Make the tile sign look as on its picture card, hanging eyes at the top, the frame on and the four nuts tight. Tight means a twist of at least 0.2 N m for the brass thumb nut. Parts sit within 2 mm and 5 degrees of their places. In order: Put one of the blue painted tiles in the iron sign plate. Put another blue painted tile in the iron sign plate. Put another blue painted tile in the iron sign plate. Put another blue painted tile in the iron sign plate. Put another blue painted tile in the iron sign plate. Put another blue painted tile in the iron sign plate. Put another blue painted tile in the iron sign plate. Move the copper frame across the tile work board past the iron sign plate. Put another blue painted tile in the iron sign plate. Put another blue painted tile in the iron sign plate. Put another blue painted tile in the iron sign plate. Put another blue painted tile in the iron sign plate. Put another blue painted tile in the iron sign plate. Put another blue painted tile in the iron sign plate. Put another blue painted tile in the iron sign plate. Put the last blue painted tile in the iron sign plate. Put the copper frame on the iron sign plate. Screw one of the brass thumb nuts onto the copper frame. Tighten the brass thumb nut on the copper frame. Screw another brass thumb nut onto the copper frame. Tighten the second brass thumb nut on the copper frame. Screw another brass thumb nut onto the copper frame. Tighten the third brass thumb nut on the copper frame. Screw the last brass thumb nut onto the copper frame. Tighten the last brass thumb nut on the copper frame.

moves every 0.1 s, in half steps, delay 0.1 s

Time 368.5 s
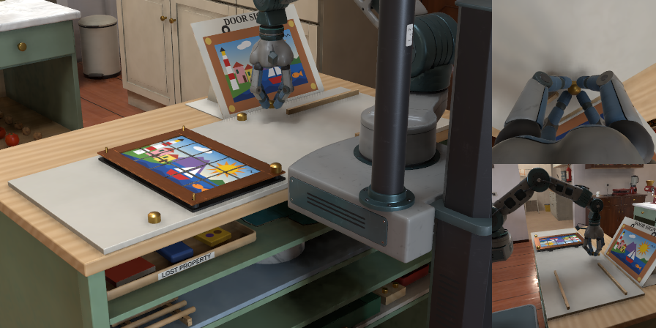C522 R510653733500600500426500567020t500481657i520500656m500520657r481500657e549558680

R440486467501406498500t500507497i490500495m500488494r511500495
R434496462500394500500t500508496i488500494m500486493r512500494e467510486
R431500458500388500500t500509496i487500494m500485493r513500494
R431500458500386500500
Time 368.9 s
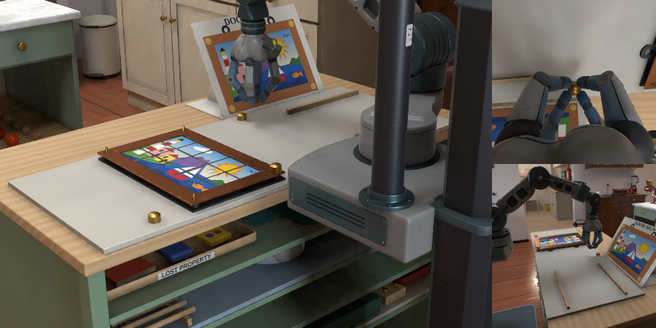C522 R497649727500600500400500508020t500481657i520500656m500520657r481500657e543557676

R426500459500386500500i488500494
R425500461500386500500
R428502459500386500500e455520488
R429502458500386500500
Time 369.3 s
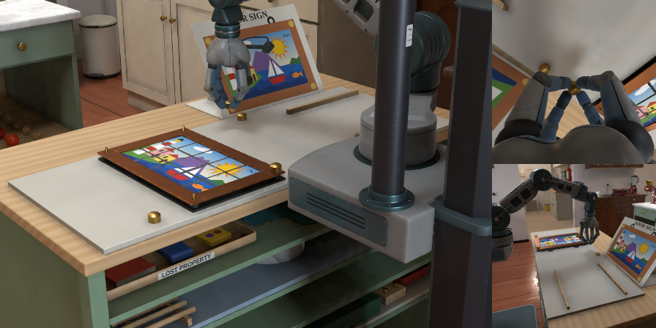C522 R482649718500600500426500432020t500481657i520500656m500520657r481500657e534559674

R431500458500386500500
R432498459502390501500
R435498462502396501500
R446498469500412500500
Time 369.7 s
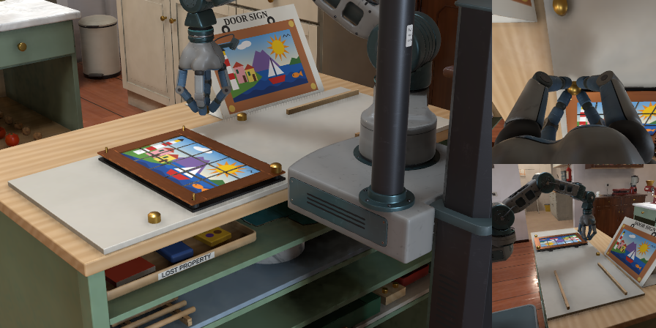C522 R468649709500600500499500400020t500481657i520500656m500520657r481500657e525562671

R458502476500432500500e473516491
R474512485499454502500
R487520490499472502500
R493520495500486500500
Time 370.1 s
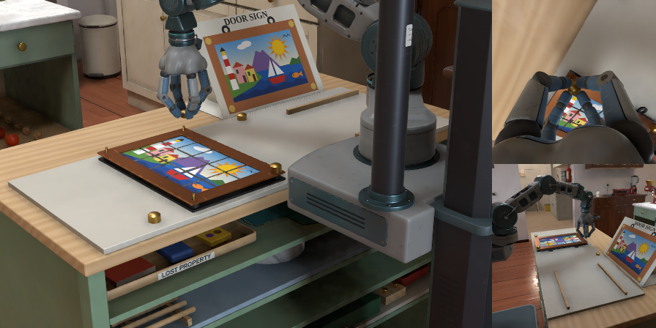C522 R459650704500600500549500413020t500481657i520500656m500520657r481500657e518565669

R496516498t500507497i490500496m500488494r511500495
Rt500505498i492500497m500490496r509500496
hold
R500500500
